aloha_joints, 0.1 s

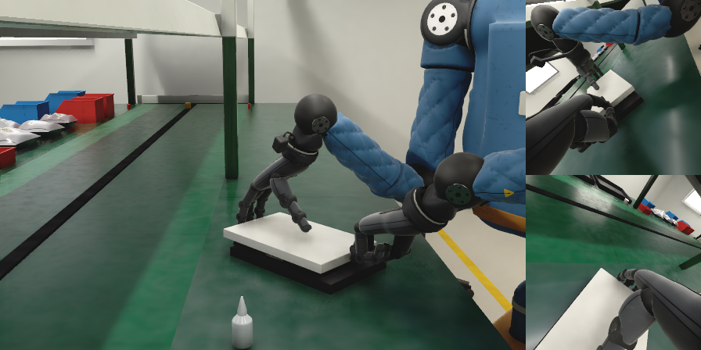R joints 17 -1 13 118 -32 -114 60, 425 -389 49, 5 17 -98, 2 -99 -17, 96, tips 17 -28 115, 31 121 114, 6 121 115, -19 121 112. L joints 72 6 -94 79 86 -36 -27, 432 -154 29, -1 -15 -99, 4 99 -15, 0, tips 35 -77 95, 30 -110 120, 6 -40 65, -13 -37 59. Torso joints 325. Camera 1128 300 380, -68 -70 -23, -71 70 -1
[1.263, 0.099, -1.649, 1.380, 1.509, -0.635, -0.474, 0.00, 0.035, -0.077, 0.095, 0.030, -0.110, 0.120, 0.006, -0.040, 0.065, -0.013, -0.037, 0.059, 0.300, -0.014, 0.234, 2.065, -0.557, -1.998, 1.046, 1.00, 0.017, -0.028, 0.115, 0.031, 0.121, 0.114, 0.006, 0.121, 0.115, -0.019, 0.121, 0.112, 0.325]

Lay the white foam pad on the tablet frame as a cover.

[1.258, 0.093, -1.649, 1.375, 1.506, -0.628, -0.471, 0.00, 0.035, -0.077, 0.094, 0.031, -0.121, 0.116, 0.006, -0.040, 0.065, -0.013, -0.037, 0.059, 0.297, -0.019, 0.231, 2.057, -0.553, -1.992, 1.050, 1.00, 0.017, -0.028, 0.115, 0.030, 0.114, 0.117, 0.006, 0.118, 0.116, -0.020, 0.120, 0.113, 0.325]
